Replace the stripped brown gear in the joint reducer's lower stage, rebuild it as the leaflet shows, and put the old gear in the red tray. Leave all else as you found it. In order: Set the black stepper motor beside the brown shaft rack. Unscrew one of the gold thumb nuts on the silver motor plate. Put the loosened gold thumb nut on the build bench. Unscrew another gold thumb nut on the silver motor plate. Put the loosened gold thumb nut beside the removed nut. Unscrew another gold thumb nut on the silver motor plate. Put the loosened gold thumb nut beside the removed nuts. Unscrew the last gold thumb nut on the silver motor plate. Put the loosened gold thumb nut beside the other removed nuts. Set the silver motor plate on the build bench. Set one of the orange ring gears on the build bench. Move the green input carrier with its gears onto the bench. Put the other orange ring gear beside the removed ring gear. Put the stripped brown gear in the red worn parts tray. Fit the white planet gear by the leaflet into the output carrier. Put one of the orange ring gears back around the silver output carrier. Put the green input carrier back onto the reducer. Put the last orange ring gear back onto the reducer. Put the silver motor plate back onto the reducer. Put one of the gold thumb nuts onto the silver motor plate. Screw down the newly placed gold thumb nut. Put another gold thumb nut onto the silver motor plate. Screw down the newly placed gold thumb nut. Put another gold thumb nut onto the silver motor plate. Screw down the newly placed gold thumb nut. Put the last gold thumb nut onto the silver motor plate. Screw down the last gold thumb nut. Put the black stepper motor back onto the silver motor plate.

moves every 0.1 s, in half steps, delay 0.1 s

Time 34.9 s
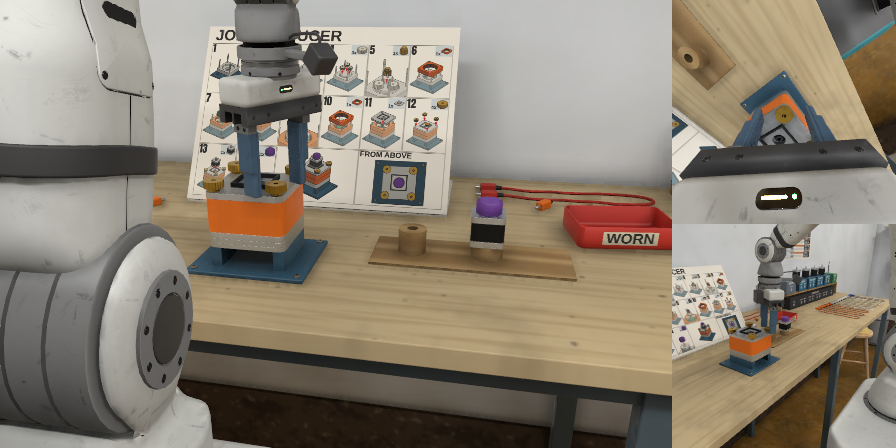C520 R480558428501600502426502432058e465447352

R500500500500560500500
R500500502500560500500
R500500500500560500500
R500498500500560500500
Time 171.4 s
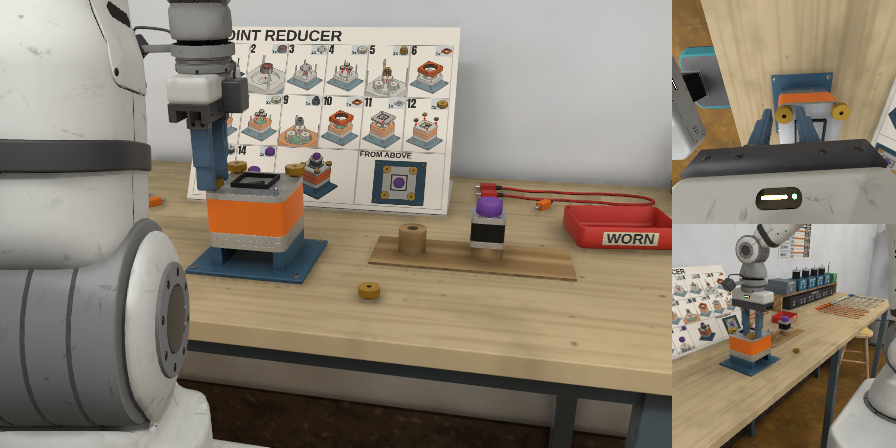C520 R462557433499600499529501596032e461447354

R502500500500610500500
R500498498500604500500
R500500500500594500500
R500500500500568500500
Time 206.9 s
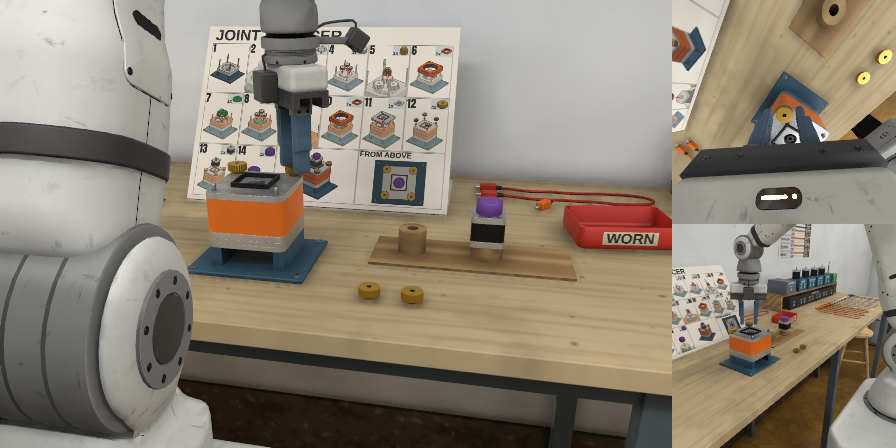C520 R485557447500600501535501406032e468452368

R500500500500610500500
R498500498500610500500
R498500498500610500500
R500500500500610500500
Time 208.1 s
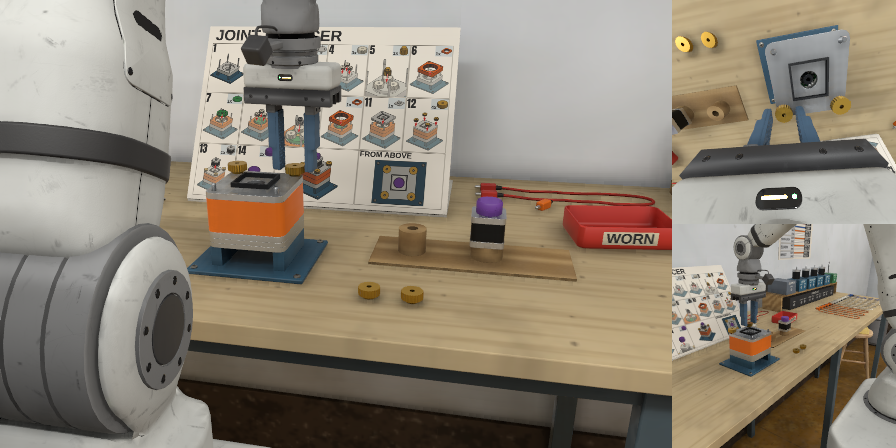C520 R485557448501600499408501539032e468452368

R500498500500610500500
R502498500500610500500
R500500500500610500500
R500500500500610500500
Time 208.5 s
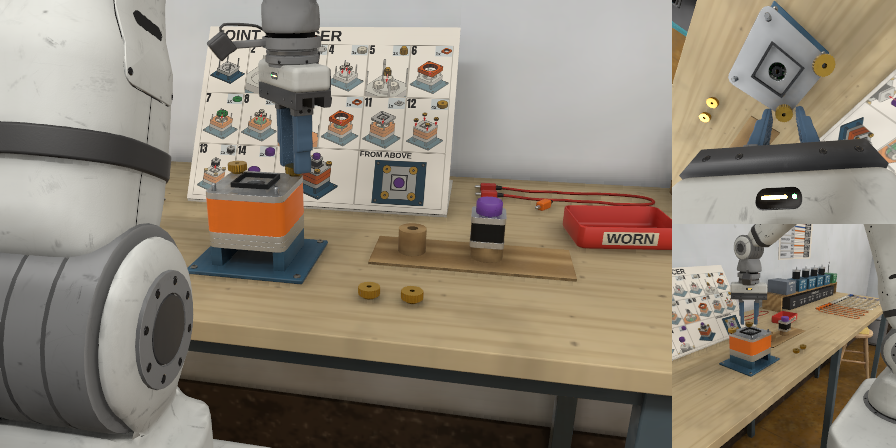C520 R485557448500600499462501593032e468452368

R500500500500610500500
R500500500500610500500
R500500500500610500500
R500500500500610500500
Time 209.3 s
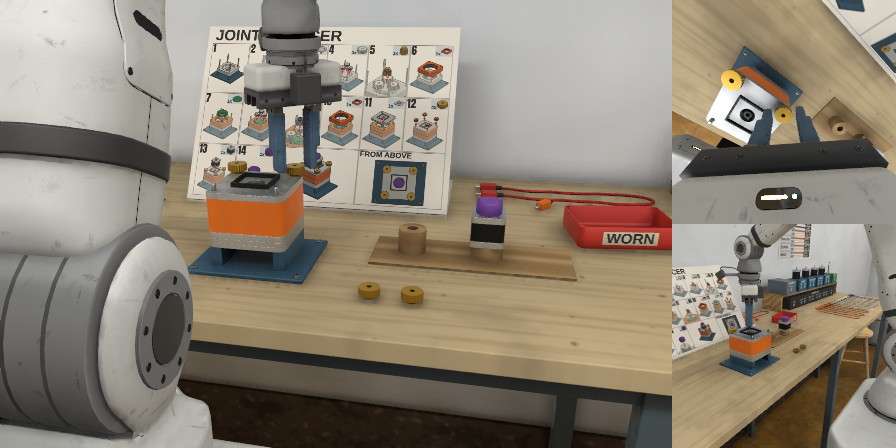C520 R485557447498600500592502540032e468452368

R500500500500534500500
hold
hold
R500500500500500500495
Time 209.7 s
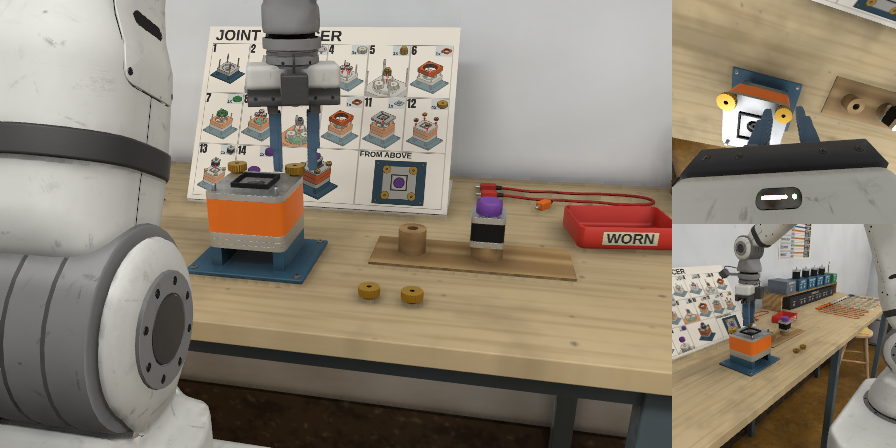C520 R485557447498600500599502510032e468452368

hold
hold
R500498500500498498495
hold
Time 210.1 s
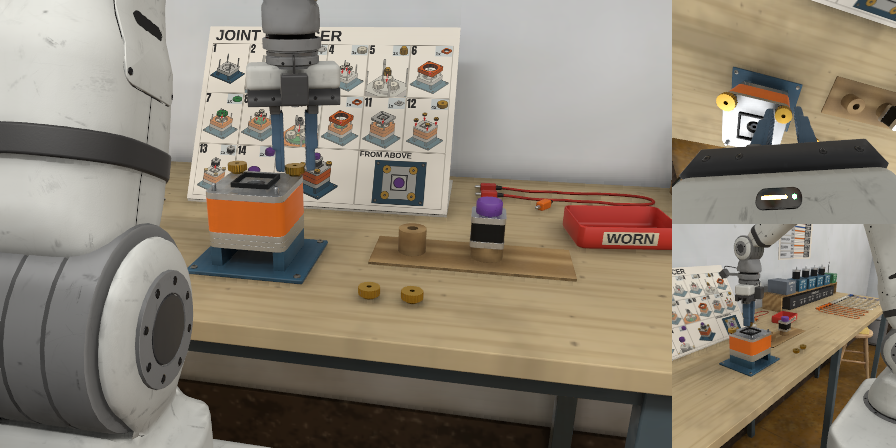C520 R485557447498600500599502510025e468452368

R502498500500500500495
hold
R502498500500500500495
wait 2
R502500498502468500500
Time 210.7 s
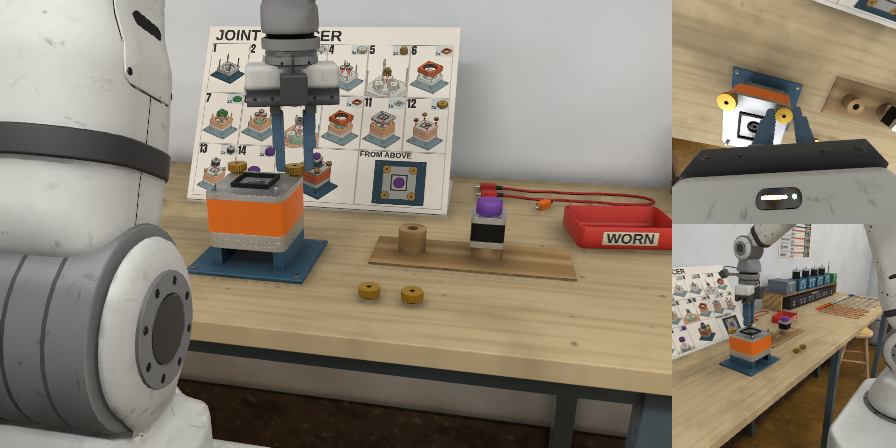C520 R485557447499600500599501511024e468452368

R502500498502434500500
R502498498500408500500
R502498500498396498500
R502498500500390498500
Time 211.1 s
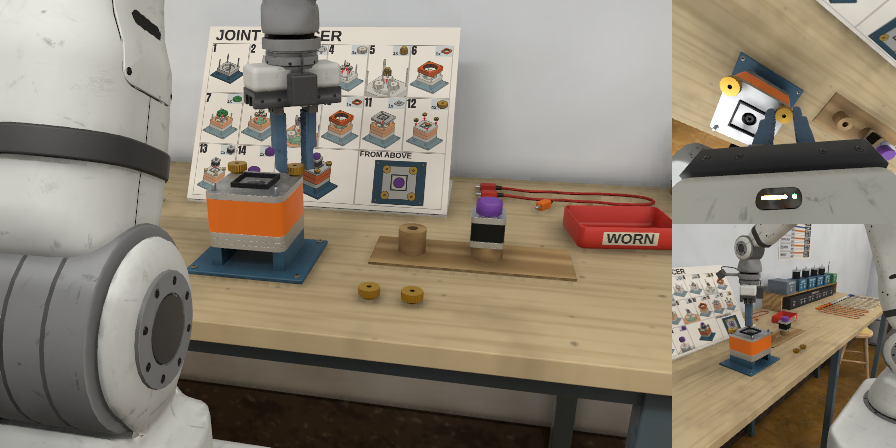C520 R485557447498600500588501547024e468452368

R504498500500388500500
R502498500500388500500
R504498500500388500500
R504498500500388500500
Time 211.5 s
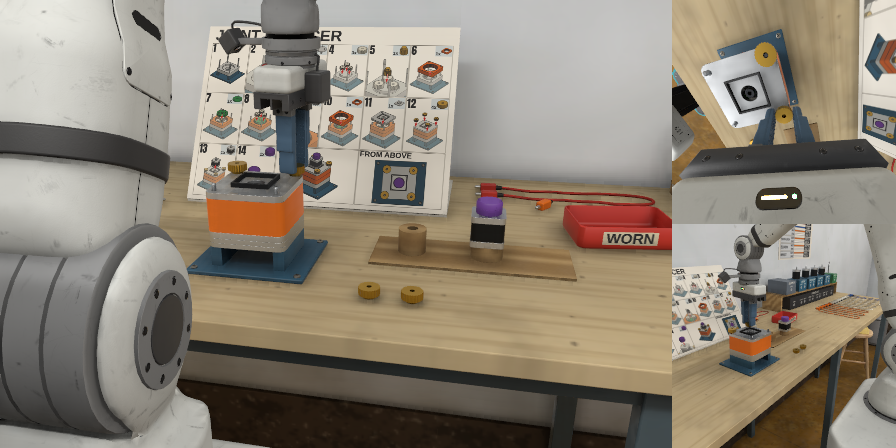C520 R485557448499600499531501595024e468452368

R504498500500388500500
R504498500500388498500
R504498500502388498500
R502498500502388500500
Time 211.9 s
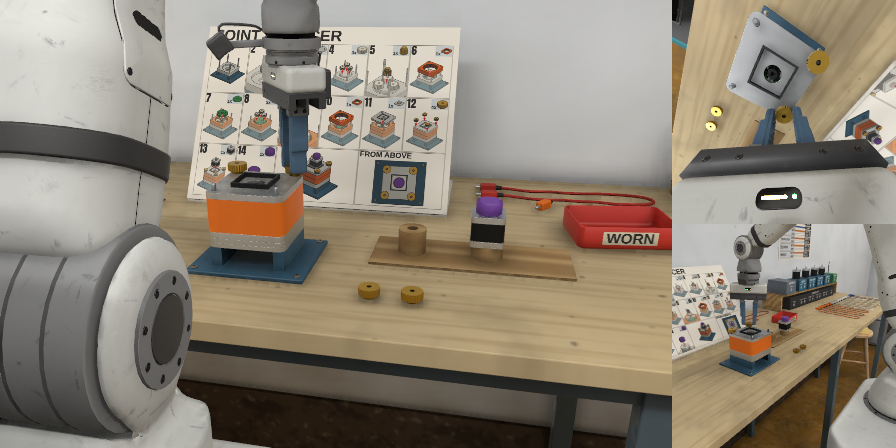C520 R485557447499600498455501589024e468452368

R502496500500388500500
R502496502500388500500
R502496502500388500500
R502496502502390500500
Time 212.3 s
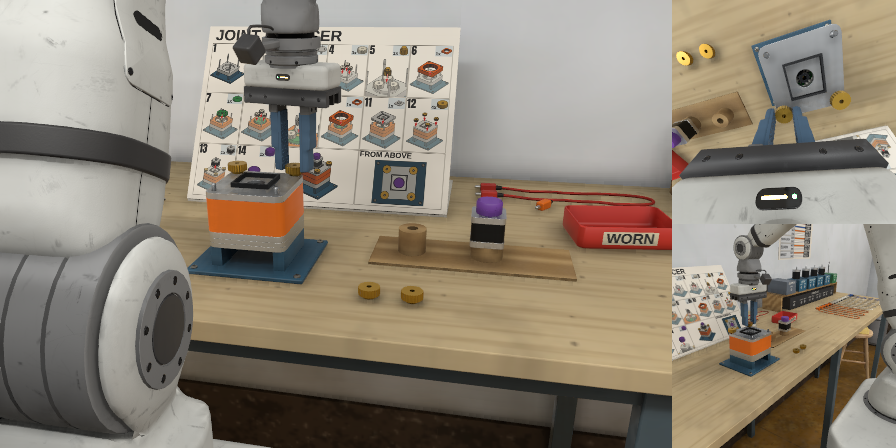C520 R485557447501600498405501532024e468452368

R502496502502390500500
R502496502502388500500
R502496502500388500500
R502496502500388500500
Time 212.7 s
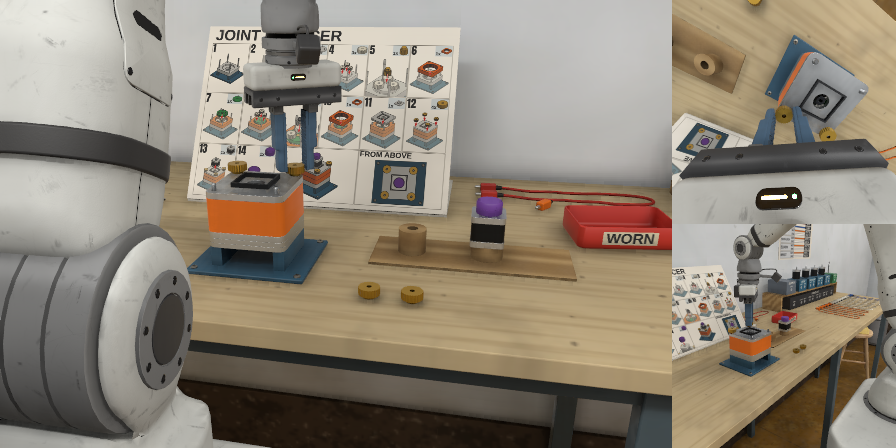C520 R485557447501600500410501456024e468452368

R502496502502388500500
R500498502502388500500
R500498502502390500500
R500498502500390500500
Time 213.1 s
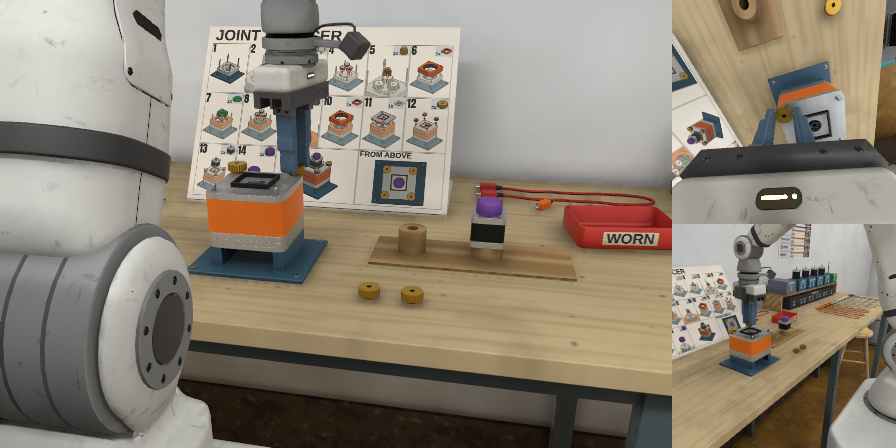C520 R485557447501600501467501406024e468452368

R500498502502390500500
R500498502502390500500
R500498502502392500500
R500498500500400500500
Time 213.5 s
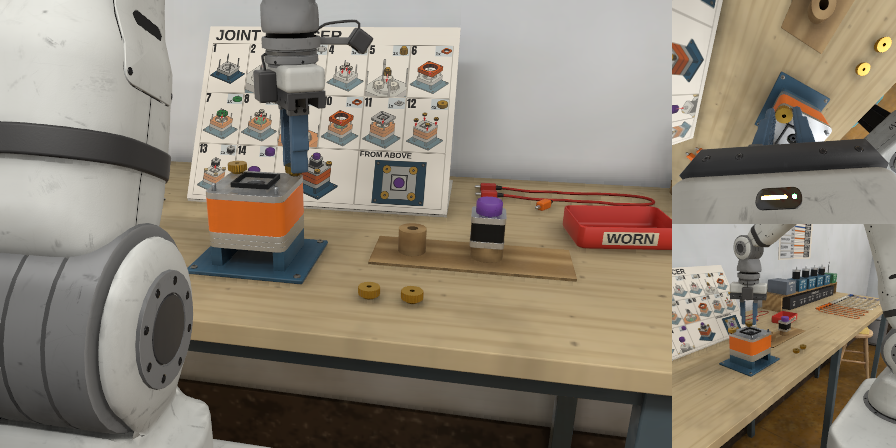C520 R485557447500600501543501410024e468452368

R500498500500416500500
R500498500500448500500
hold
hold
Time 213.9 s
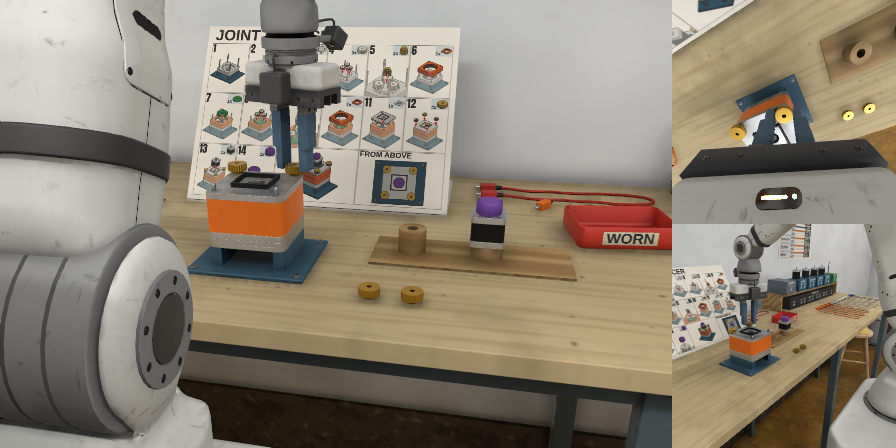C520 R485557447499600501585501448024e468452368

hold
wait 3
R500498500502500500514
R500498500502500500508
R500500500500500500500
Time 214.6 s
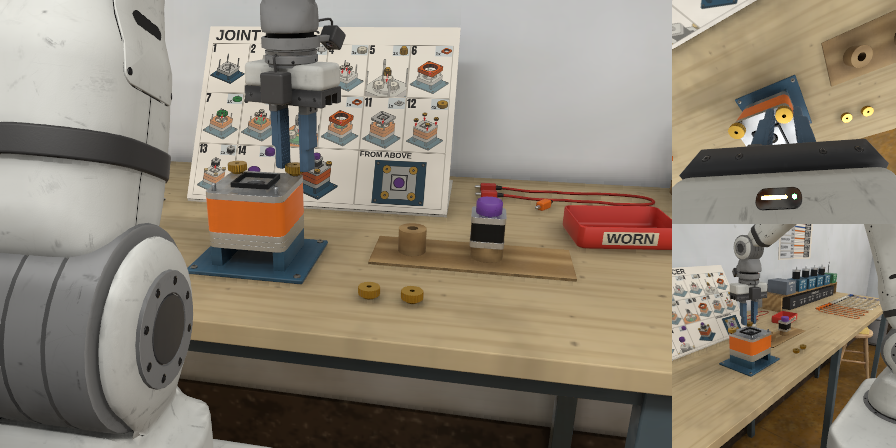C520 R485557447499600501586501449030e468452368

hold
R500500500500518500500
R500498498500548500500
R500500498500578500500
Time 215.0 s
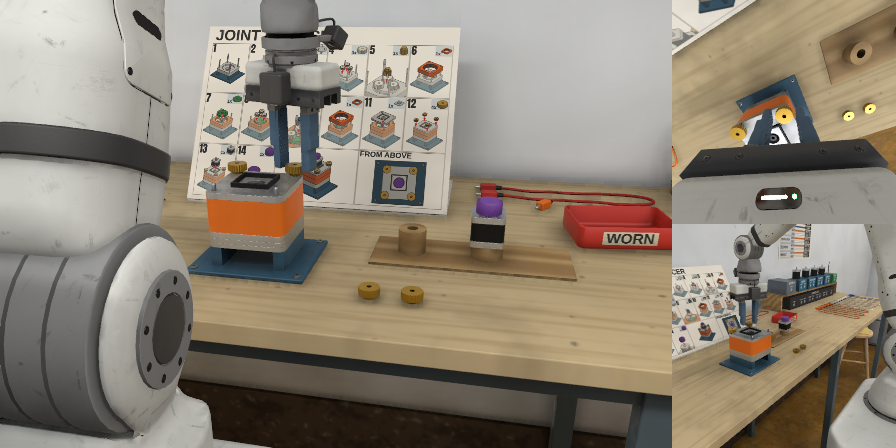C520 R485557447499600501581501442032e468452368

R500500498500598500500
R500500498500606500500
R500498500500610500500
R500500500500610500500
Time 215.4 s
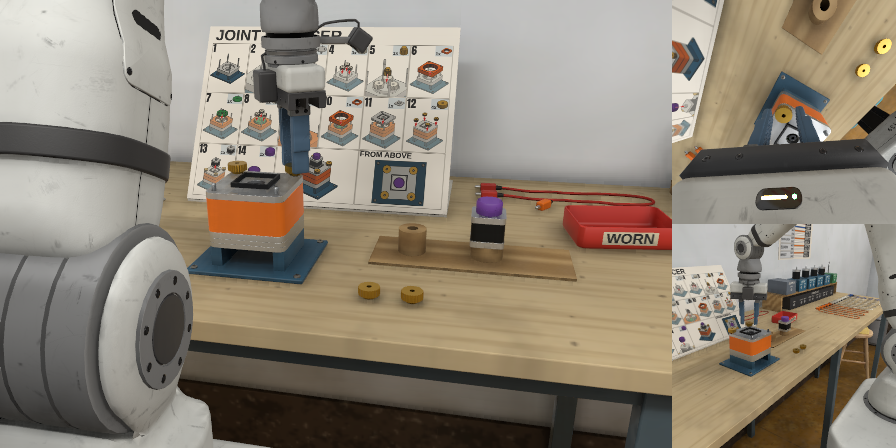C520 R485557447500600502526501404032e468452367

R500500500500610500500
R500500498500610500500
R500500500500610500500
R500500500500610500500
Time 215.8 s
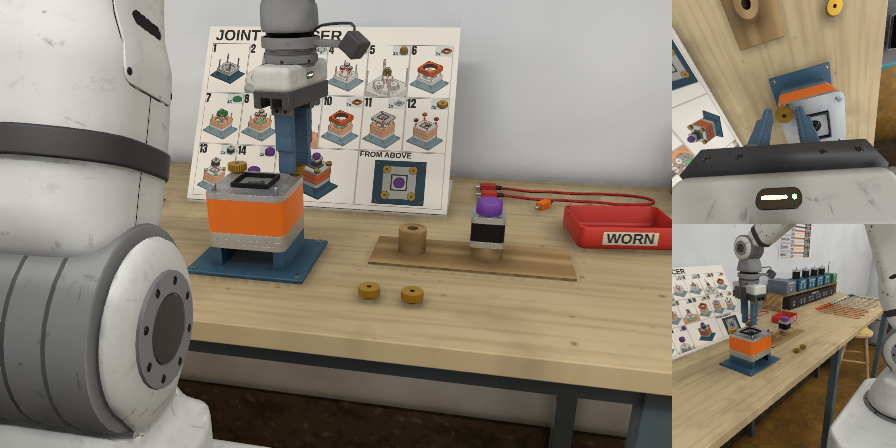C520 R485557447501600501451502413032e468452367

R500500500500610500500
R500500500500610500500
R500500500500610500500
R500500500500610502500
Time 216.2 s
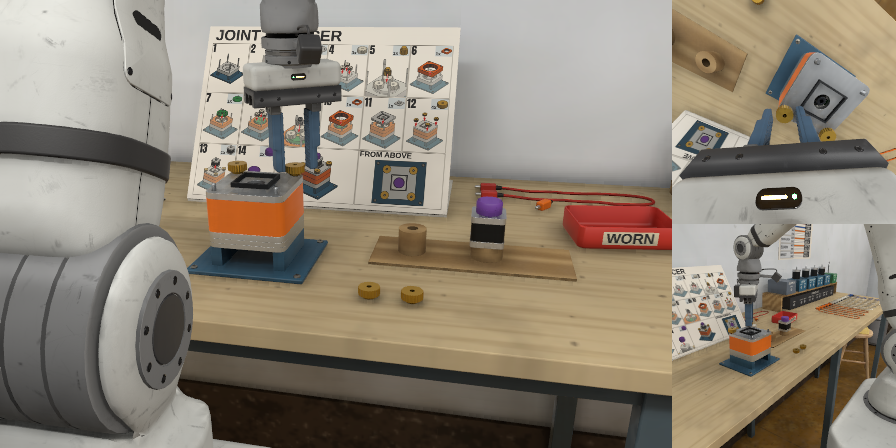C520 R485557447502600500404502473032e468452368

R498500500500610502500
R498500500500610500500
R498500502500610500500
R500500500500610500500
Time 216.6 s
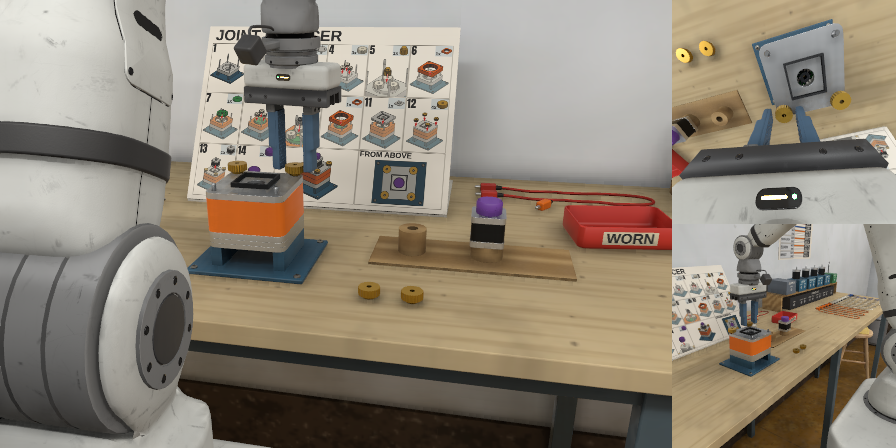C520 R485557448501600499412501548032e468452368

R502500500500610500500
R502500500500610500500
R500498500500610500500
R500498498500610500500
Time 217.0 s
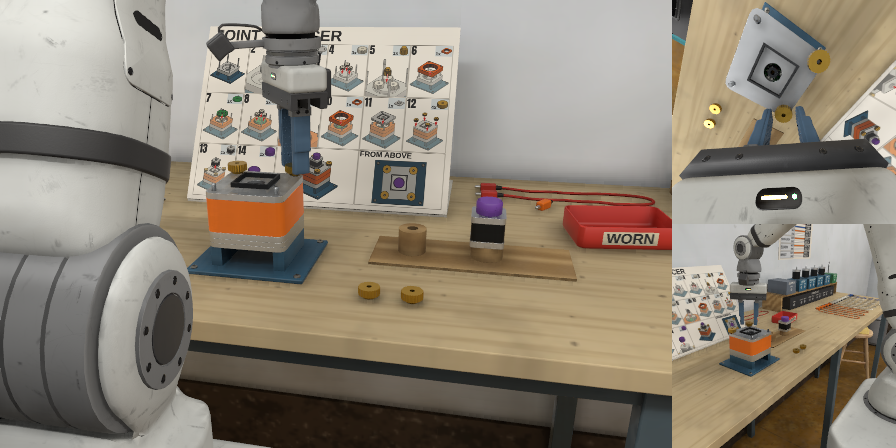C520 R485557448500600499471501596032e468452368

R500500500500610500500
R500500500500610500500
R500500500500610500500
R500500498500610500500
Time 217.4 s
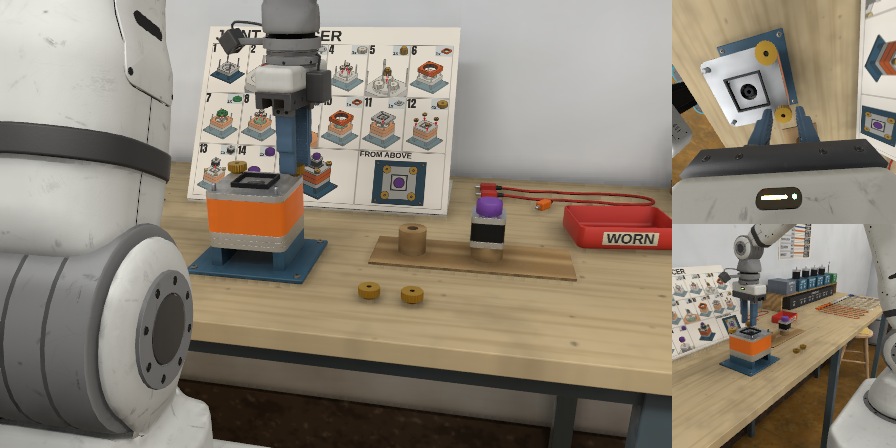C520 R485557448499600499547502588032e468452368

R500500500500610500500
R500500500500604500500
R500500500500594500500
R500498500500568498500
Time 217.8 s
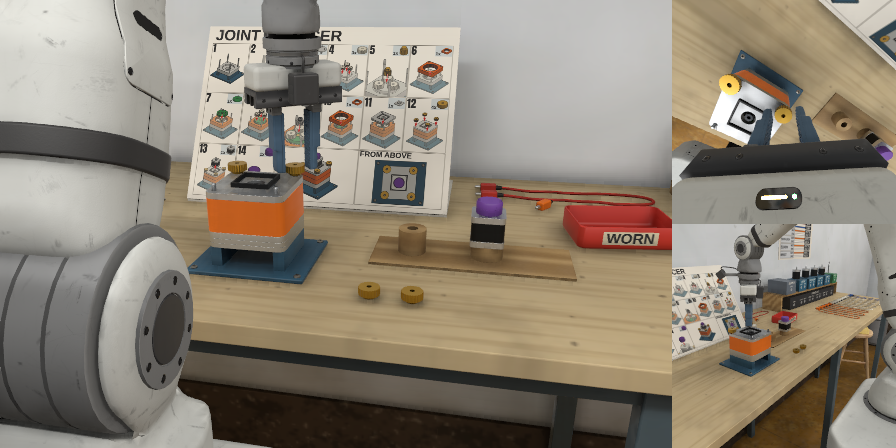C520 R485557447498600500594502533032e468452368

R500498500500534498500
hold
hold
hold
hold
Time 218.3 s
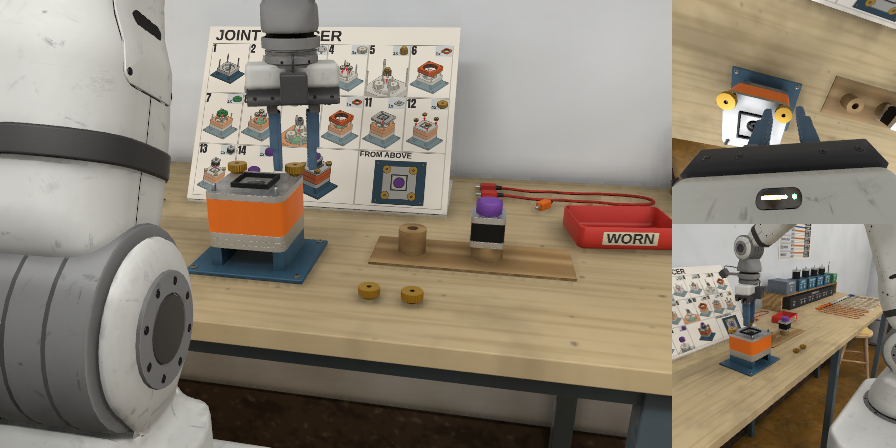C520 R485557447499600500599501511032e468452368

hold
R500502500
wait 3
R500500500500500500495
hold
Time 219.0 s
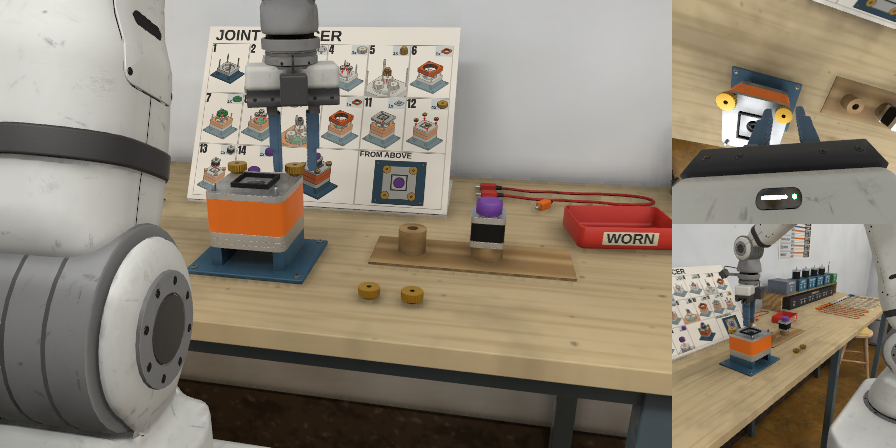C520 R485557447499600500599501511032e468452368

R500500500500500500495
R500498500500500500495
hold
R500498500500500500495
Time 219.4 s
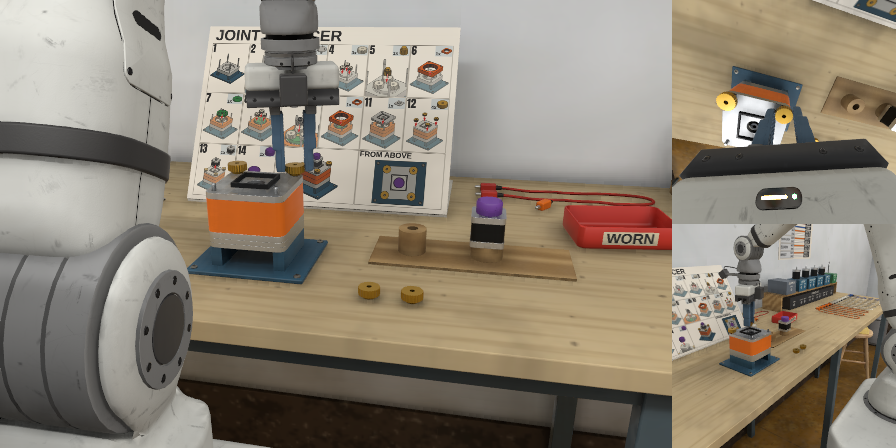C520 R485557447499600500599501511024e468452368

hold
R500498500502500500495
hold
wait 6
R500498500500468500500
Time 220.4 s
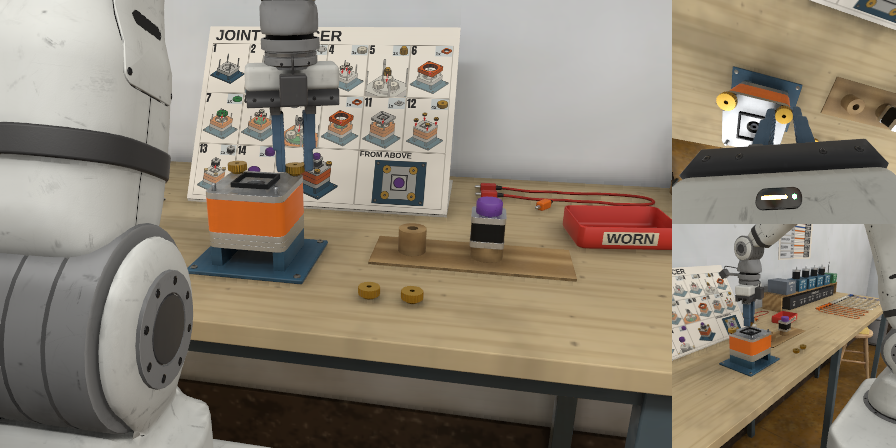C520 R485557447499600501599501511024e468452367

R500496500500434500500
R502498500500408500500
R502498498500398500500
R502498500500392500500
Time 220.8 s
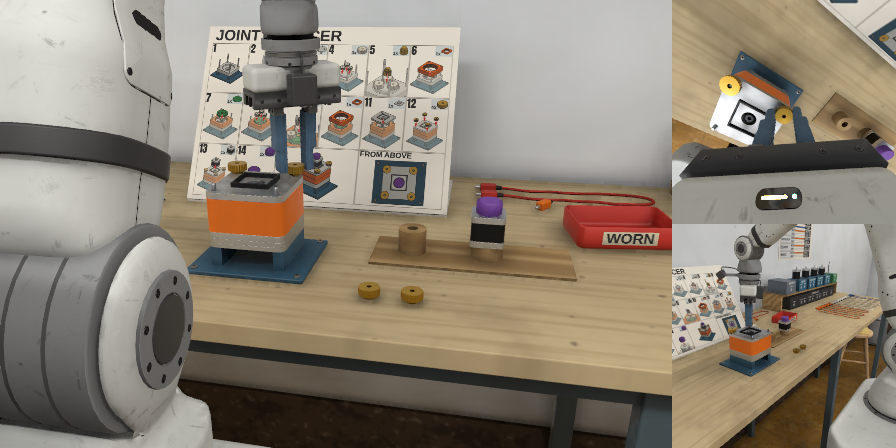C520 R485557447499600500588501547024e468452367

R502498500500390500500
R502498500500390500500
R502498500500390500500
R502498500500390500500
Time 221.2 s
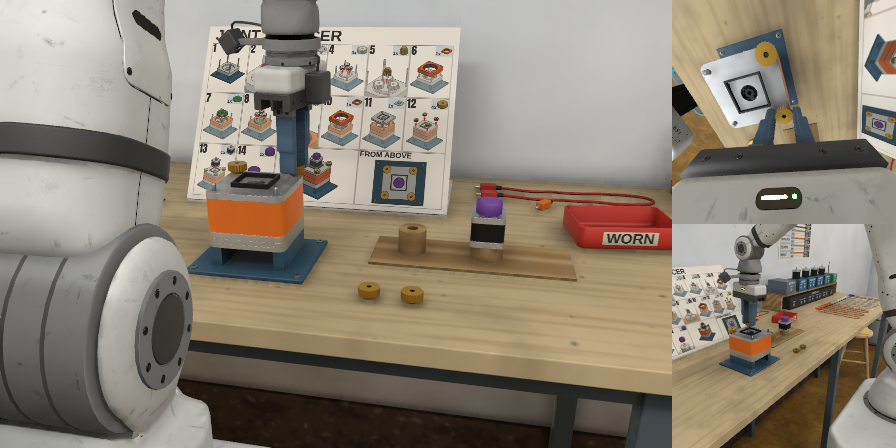C520 R485557448499600499530501595024e468452368

R502498500500390498500
R502498500500390498500
R502498500500390500500
R502498500500390500500
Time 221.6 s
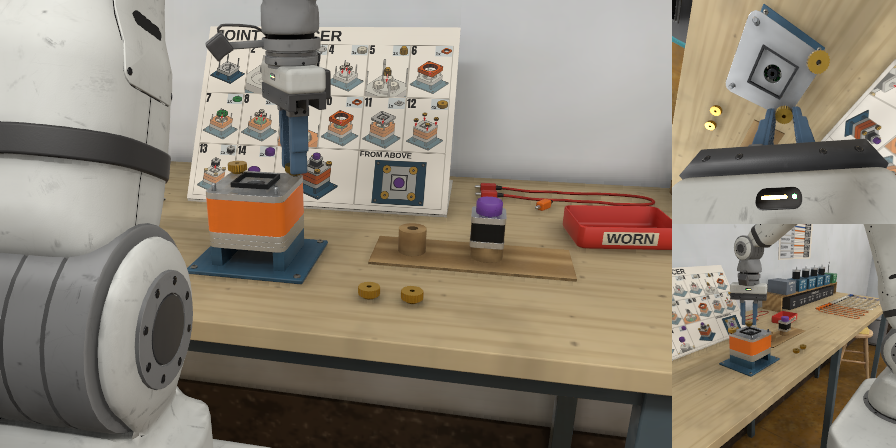C520 R485557448500600499455501589024e468452368

R502498500500390500500
R502498502500388498500
R502498502500388498500
R502498502500390500500
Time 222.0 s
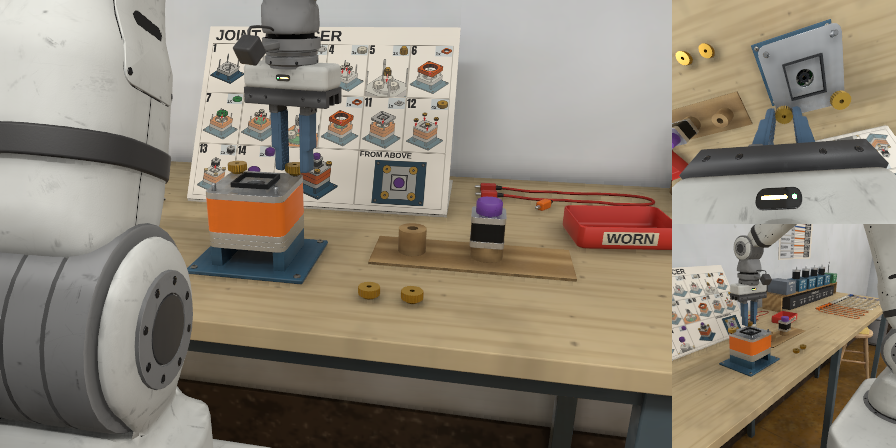C520 R485557447501600499405501532024e468452368

R502496502500390500500
R502496502502390500500
R502496502502390500500
R502496500502390500500
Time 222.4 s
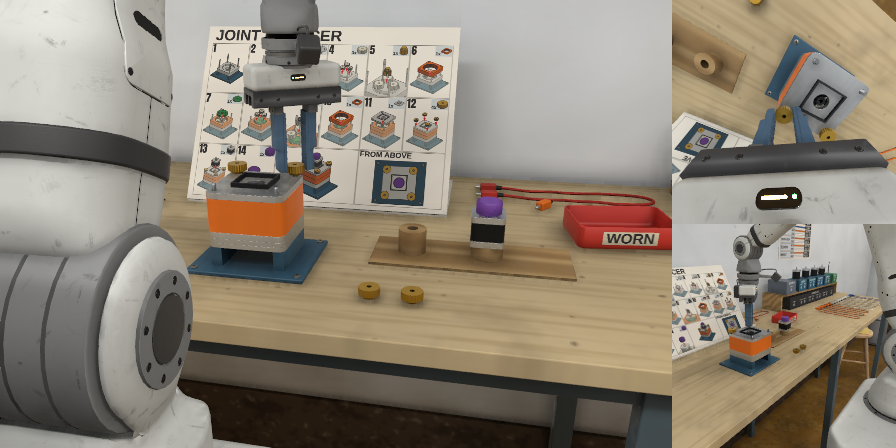C520 R485557447501600499410501456024e468452368

R502496500500390500500
R502496500500390500500
R502496500500390498500
R502496500500390500500
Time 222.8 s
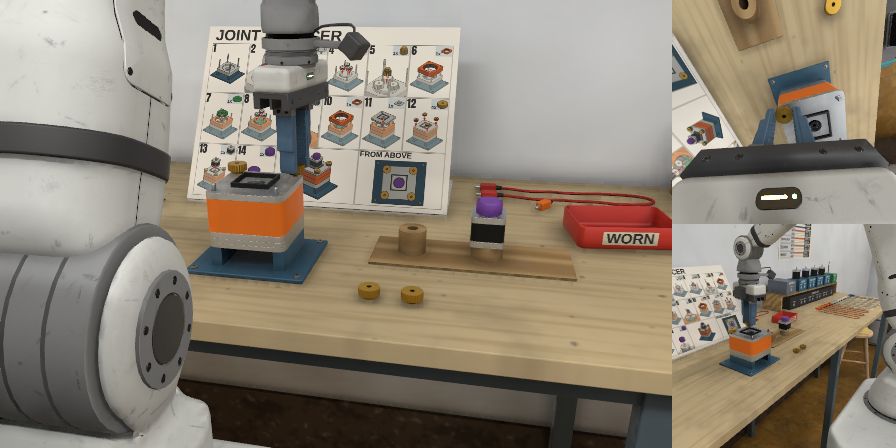C520 R485557447501600501467501406024e468452368

R502496500500390500500
R502496500502390500500
R502496500502392500500
R502496500500400500500
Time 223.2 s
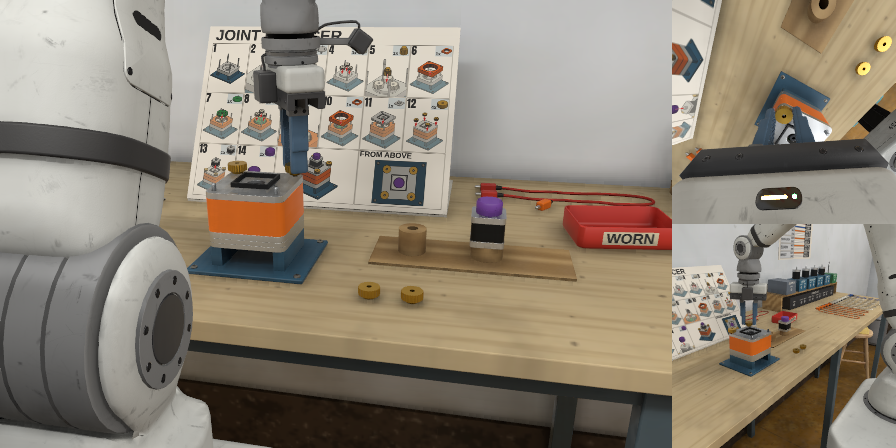C520 R485557447500600501543501410024e468452368

R502496500500416498500
R502496500502448498500
hold
R502496500500496500500
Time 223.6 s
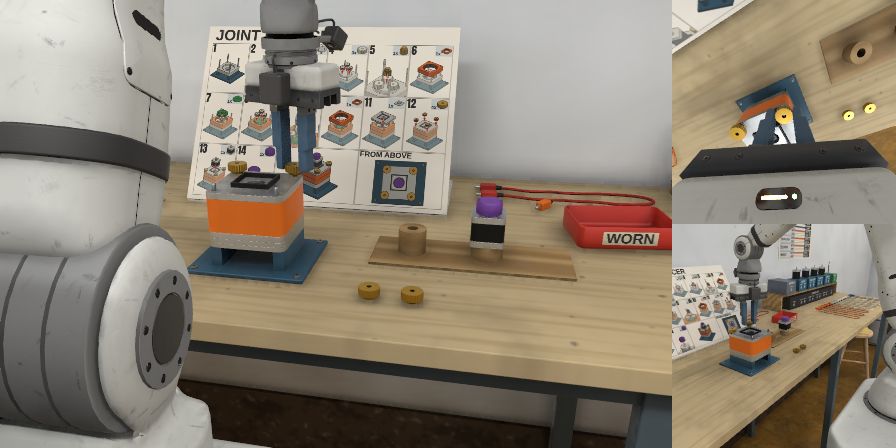C520 R485557447499600501585501448024e468452368

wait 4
R500500500500500500500
hold
hold
hold
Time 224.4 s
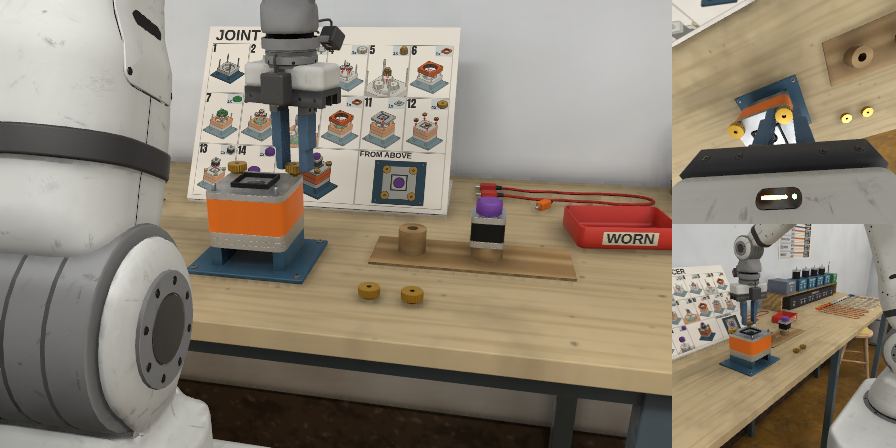C520 R485557447499600501586501450024e468452368

R500500500500500500515
R500500500500500500508
hold
hold
hold
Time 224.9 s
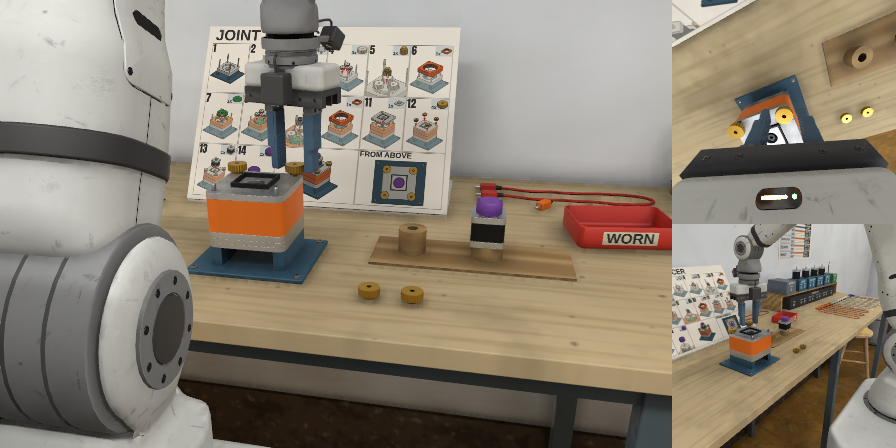C520 R485557447499600501586501450034e468452368

hold
R500498500500514500500
R500496500500544500500
R500496500500574500500
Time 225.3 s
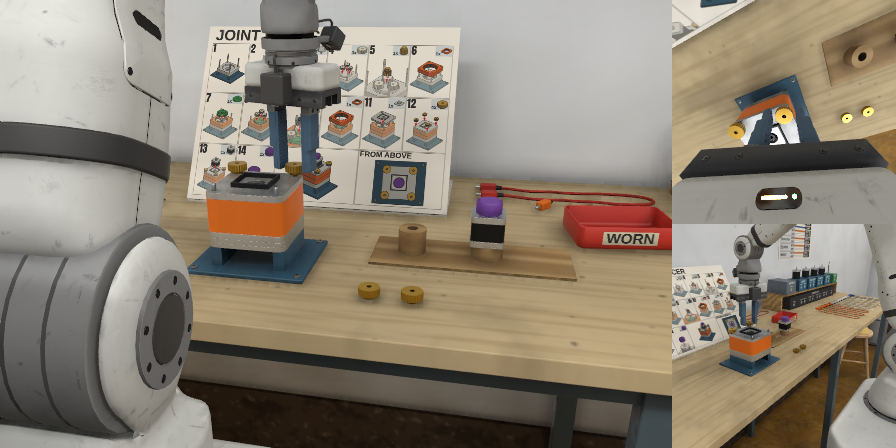C520 R485557447499600501583501444032e468452368

R500498500500594500500
R500500500500606500500
R500500500500610500500
R500500498500610500500
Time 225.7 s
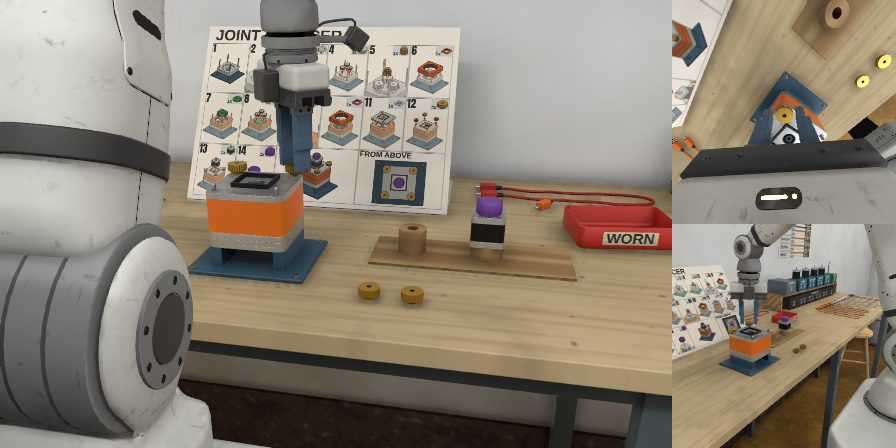C520 R485557447500600501539501408032e468452368

R500500498500610500500
R500500500500610500500
R500500500500610500500
R500500500498610500500
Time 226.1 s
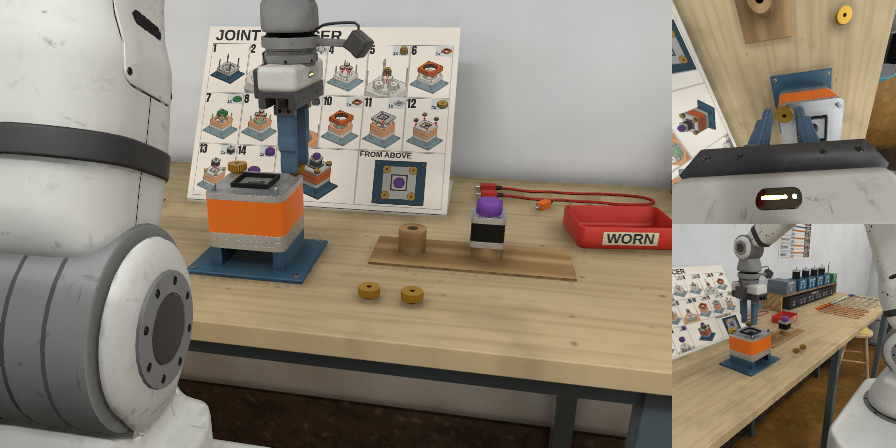C520 R485557447501600501463501407032e468452368

R500500500498610500500
R500500502500610500500
R500500500500610500500
R500500498500610500500
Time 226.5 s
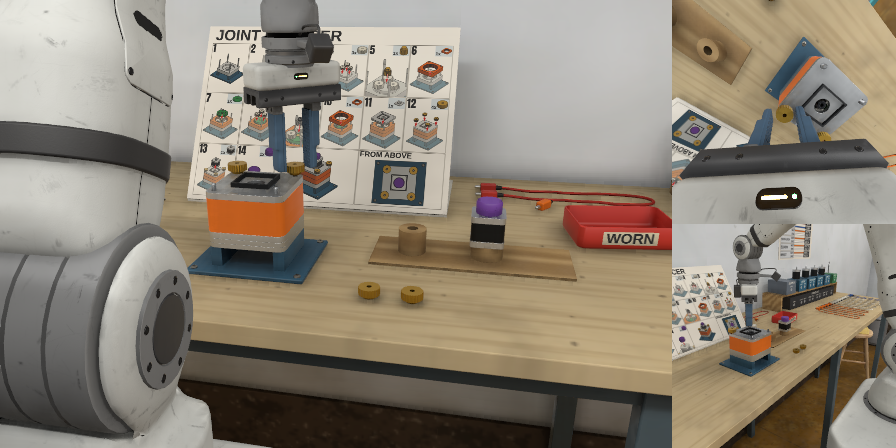C520 R485557448501600500408501460032e468452368

R500500498500610500500
R500500500500610500500
R500498500500610500500
R500500500500610500500
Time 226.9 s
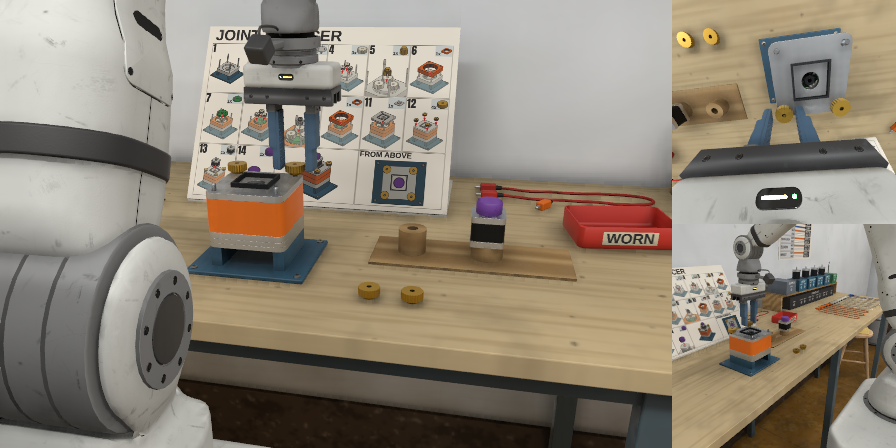C520 R485557448501600499407501536032e468452368

R500500500500610500500
R500500500500610500500
R500500500500610500500
R500500500500610500500
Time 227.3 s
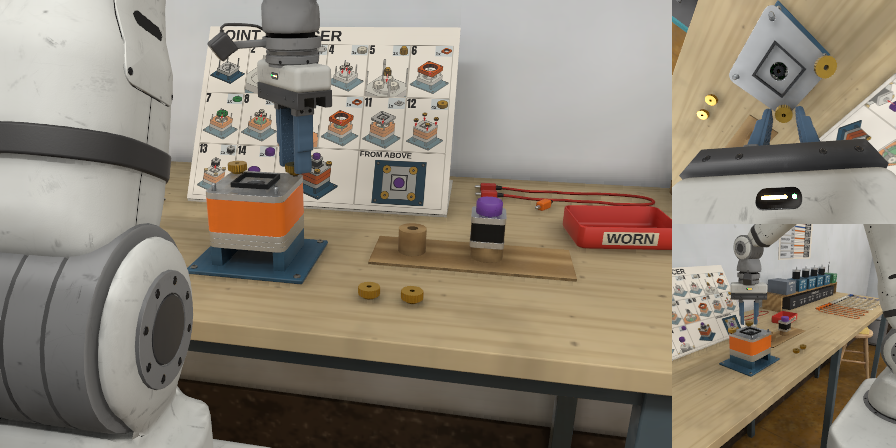C520 R485557448500600498459501591032e468452368

R500500500500610500500
R500500500500610500500
R500500500500610500500
R502500500500610500500
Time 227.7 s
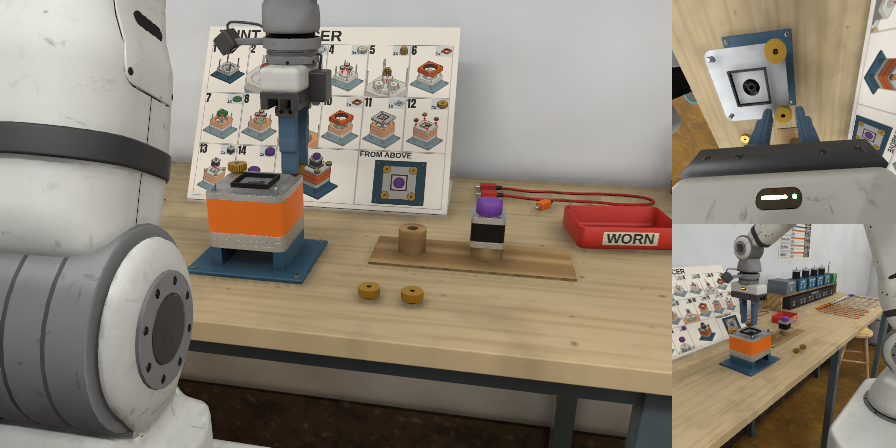C520 R485557448499600499534502594032e468452368

R500500500500610500500
R500500500500606500500
R498498500500596498500
R500498500500574498500
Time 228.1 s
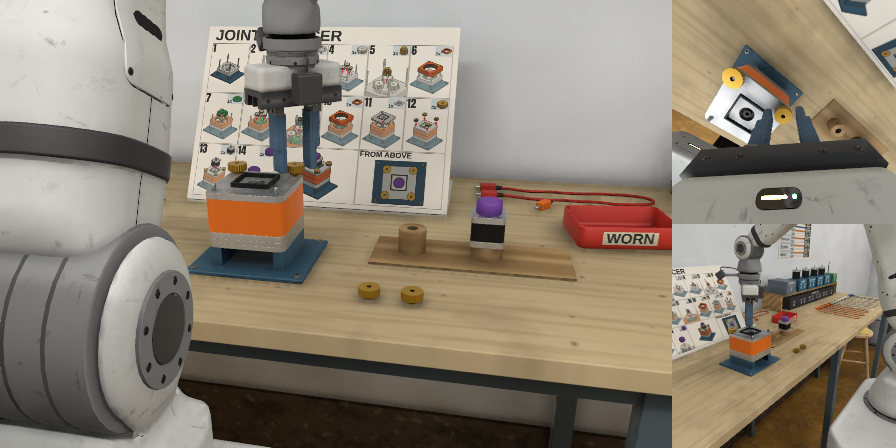C520 R485557447498600500590502543032e468452368

R500500500500540500500
hold
R500500500500502500500
hold
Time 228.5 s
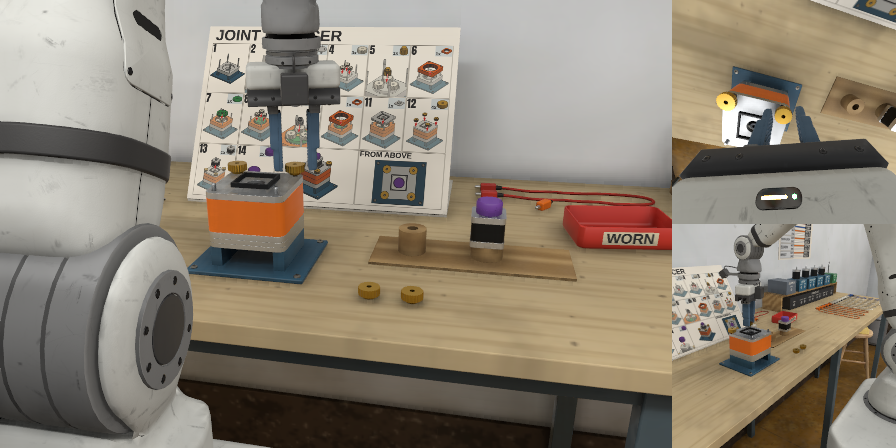C520 R485557447499600500599501511032e468452368

hold
R500500500500500500495
hold
R500500500500500500495
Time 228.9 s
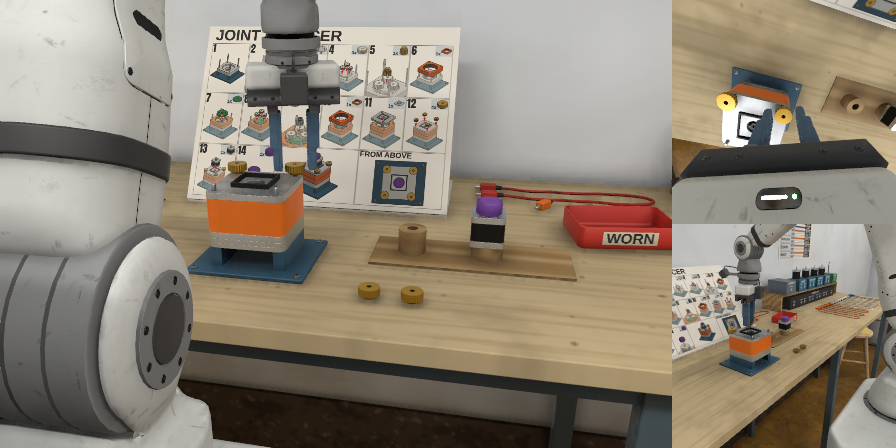C520 R485557447499600500599501510029e468452368

R500500500500500500495
R500500498500500500495
hold
R500500498500500500495
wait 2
R502498500500466500500
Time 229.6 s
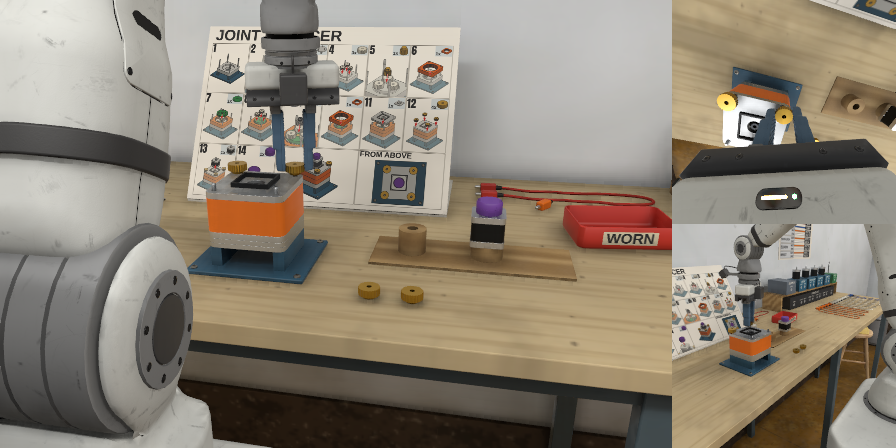C520 R485557447499600501599501510024e468452368

R502498500500432500500
R502498498500408500500
R502498498500398500500
R502498498500390500500
